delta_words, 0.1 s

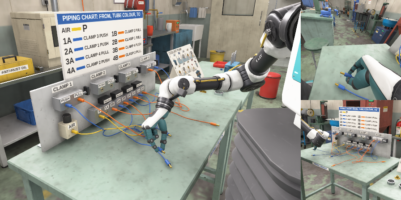R 32 461 681, 21 88 -42, -89 0 -45, 1, tips 15 35 124, 16 57 126, 7 45 63, -10 43 55, -22 42 51. Base. Camera 528, 0 38 92, 100 -1 0

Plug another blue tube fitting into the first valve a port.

R left 9 up 9 away 9 cw 9 close 1t501513496i502487495m500500500r500499500l500500500 B500500500
